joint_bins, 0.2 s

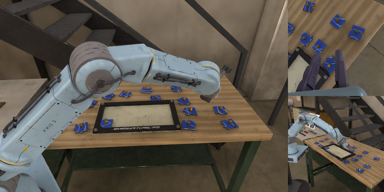R joints 27 44 10 71 24 36 120, 770 -200 183, 69 14 -71, 13 -99 -7, 30. Torso joints 521. Base. Camera 178 -485 594, 54 63 -56, 75 -66 -3

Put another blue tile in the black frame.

120 137 113 117 125 127 144 107 128 128 128 128
